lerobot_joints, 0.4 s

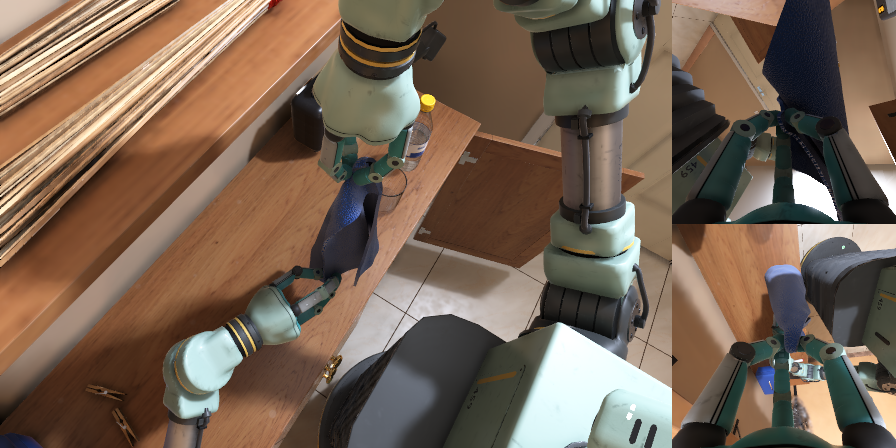R joints 142 26 -95 82 -99 142 49, 391 -126 1245, 1 5 -100, -77 64 2, 0, tips 0 -5 147, 6 11 146, -7 0 146. L joints 56 28 -56 110 -76 62 24, 378 -82 973, -32 -93 -18, 95 -32 -1, 0, tips 0 9 148, 4 -6 148, -7 -5 148. Torso joints 265. Camera 283 103 1615, 20 -39 -90, -83 -55 5
{"right_j1.pos": 141.9, "right_j2.pos": 26.1, "right_j3.pos": -95.0, "right_j4.pos": 82.3, "right_j5.pos": -98.9, "right_j6.pos": 141.5, "right_j7.pos": 48.6, "right_grip.pos": 0, "right_thumb_x.pos": 0.0, "right_thumb_y.pos": -4.8, "right_thumb_z.pos": 146.6, "right_index_x.pos": 6.0, "right_index_y.pos": 11.4, "right_index_z.pos": 146.3, "right_middle_x.pos": -7.0, "right_middle_y.pos": 0.3, "right_middle_z.pos": 146.4, "left_j1.pos": 56.0, "left_j2.pos": 28.2, "left_j3.pos": -55.9, "left_j4.pos": 110.1, "left_j5.pos": -76.2, "left_j6.pos": 61.6, "left_j7.pos": 24.1, "left_grip.pos": 0, "left_thumb_x.pos": 0.0, "left_thumb_y.pos": 8.6, "left_thumb_z.pos": 147.6, "left_index_x.pos": 4.4, "left_index_y.pos": -6.1, "left_index_z.pos": 148.0, "left_middle_x.pos": -6.9, "left_middle_y.pos": -5.0, "left_middle_z.pos": 148.0, "t1.pos": 264.7}

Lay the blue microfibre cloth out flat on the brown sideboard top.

{"right_j1.pos": 139.1, "right_j2.pos": 29.5, "right_j3.pos": -92.3, "right_j4.pos": 90.8, "right_j5.pos": -98.4, "right_j6.pos": 138.8, "right_j7.pos": 56.8, "right_grip.pos": 36, "right_thumb_x.pos": 0.0, "right_thumb_y.pos": 28.6, "right_thumb_z.pos": 120.0, "right_index_x.pos": -29.1, "right_index_y.pos": -16.4, "right_index_z.pos": 107.8, "right_middle_x.pos": 32.5, "right_middle_y.pos": -19.0, "right_middle_z.pos": 105.5, "left_j1.pos": 62.4, "left_j2.pos": 41.5, "left_j3.pos": -53.7, "left_j4.pos": 120.5, "left_j5.pos": -77.7, "left_j6.pos": 64.5, "left_j7.pos": 34.4, "left_grip.pos": 39, "left_thumb_x.pos": 0.0, "left_thumb_y.pos": -27.5, "left_thumb_z.pos": 120.3, "left_index_x.pos": -34.5, "left_index_y.pos": 20.0, "left_index_z.pos": 103.1, "left_middle_x.pos": 34.0, "left_middle_y.pos": 19.8, "left_middle_z.pos": 103.6, "t1.pos": 264.8}
